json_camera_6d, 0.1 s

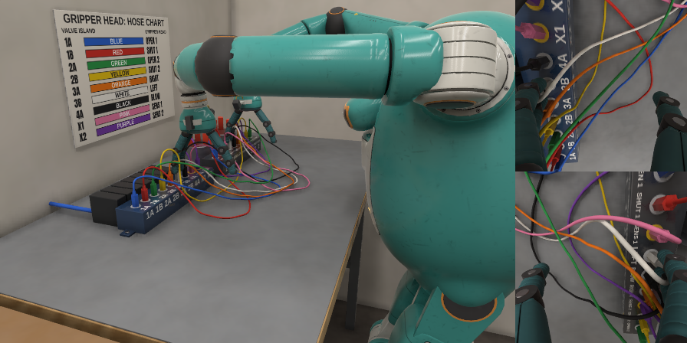R -22 -103 1238, 8 95 29, -93 -3 36, 126, tips 0 -75 145, 12 76 145, -12 76 145. L -129 -9 961, 10 95 30, 93 2 -37, 126, tips 0 75 146, 12 -74 146, -12 -76 146. Base. Camera 391, -1 -95 -32
{"right": {"position": [-0.022, -0.103, 1.238], "rotation": [-0.357, 0.295, -0.886, -0.931, -0.035, 0.364], "gripper": 0.126, "thumb": [0.000, -0.075, 0.145], "index": [0.012, 0.076, 0.145], "middle": [-0.012, 0.076, 0.145]}, "left": {"position": [-0.129, -0.009, 0.961], "rotation": [0.357, -0.317, 0.879, 0.929, 0.023, -0.369], "gripper": 0.126, "thumb": [0.000, 0.075, 0.146], "index": [0.012, -0.074, 0.146], "middle": [-0.012, -0.076, 0.146]}, "base": [0.000, 0.000, 0.000]}

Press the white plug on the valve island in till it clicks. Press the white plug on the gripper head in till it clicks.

{"right": {"position": [-0.022, -0.099, 1.239], "rotation": [-0.357, 0.295, -0.886, -0.929, -0.011, 0.371], "gripper": 0.126, "thumb": [0.000, -0.075, 0.146], "index": [0.012, 0.072, 0.147], "middle": [-0.012, 0.073, 0.147]}, "left": {"position": [-0.129, -0.006, 0.962], "rotation": [0.359, -0.316, 0.878, 0.926, 0.000, -0.378], "gripper": 0.126, "thumb": [0.000, 0.075, 0.146], "index": [0.012, -0.073, 0.147], "middle": [-0.012, -0.072, 0.148]}, "base": [0.000, 0.000, 0.000]}
